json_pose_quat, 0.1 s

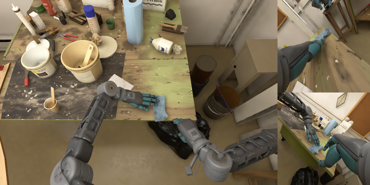R 396 36 889, 36 10 -93, 90 23 37, 25, tips 15 19 124, 15 74 125, 6 44 74, -10 40 66. L 577 188 769, 7 -16 -98, 17 97 -15, 33, tips 56 -103 75, 26 -146 94, 3 -156 98, -18 -144 98. Base. Camera 233 201 1587, 46 -3 -89, -13 -99 -4
{"right": {"position": [0.396, 0.036, 0.889], "rotation": [0.115, 0.603, 0.775, 0.151], "gripper": 0.025, "thumb": [0.015, 0.019, 0.124], "index": [0.015, 0.074, 0.125], "middle": [0.006, 0.044, 0.074], "ring": [-0.010, 0.040, 0.066]}, "left": {"position": [0.577, 0.188, 0.769], "rotation": [0.044, 0.080, 0.993, -0.079], "gripper": 0.033, "thumb": [0.056, -0.103, 0.075], "index": [0.026, -0.146, 0.094], "middle": [0.003, -0.156, 0.098], "ring": [-0.018, -0.144, 0.098]}, "base": [0.000, 0.000, 0.000]}

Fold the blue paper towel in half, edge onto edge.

{"right": {"position": [0.395, 0.037, 0.889], "middle": [0.006, 0.043, 0.074]}, "left": {"position": [0.559, 0.202, 0.762], "rotation": [0.045, 0.042, 0.996, -0.059], "gripper": 0.018, "thumb": [0.056, -0.104, 0.075], "index": [0.028, -0.138, 0.102], "middle": [0.005, -0.146, 0.109], "ring": [-0.017, -0.144, 0.098]}}
